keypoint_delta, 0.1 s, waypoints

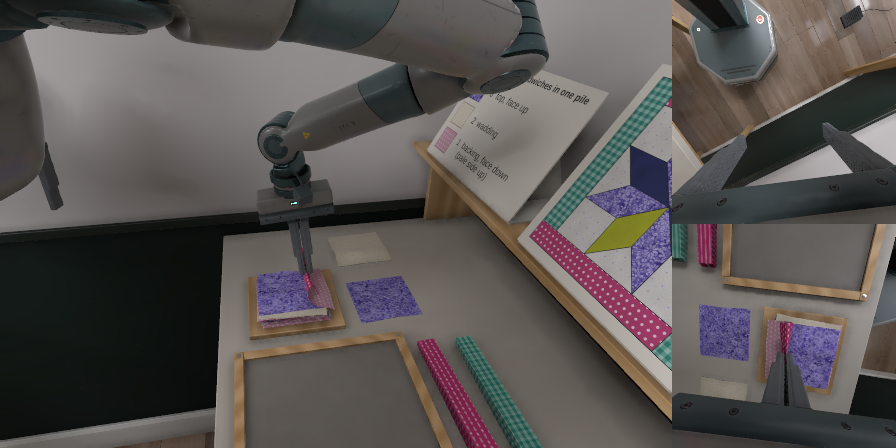R -54 503 691, 10 99 2, -98 10 -17, 2. L -604 404 767, 0 100 0, -99 0 15, 128. Base. Camera 598, 1 51 86, 100 -1 0

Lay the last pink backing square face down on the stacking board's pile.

R444529491537489507547495509 L499500500501501500501501500 B500500500
